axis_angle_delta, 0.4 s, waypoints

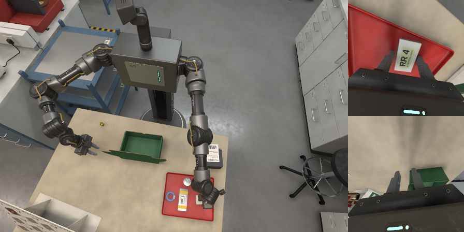R 555 -241 978, 4 41 -91, -99 -9 -8, 30. L 693 449 879, 7 0 -100, 97 23 7, 61. Base. Camera 755 279 2036, -44 -8 -89, -19 98 0

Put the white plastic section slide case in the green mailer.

right position: 0.1 0.1 0.0
left position: 0.0 0.0 -0.2; gripper: 5.6
base: 0.0 0.0 0.0
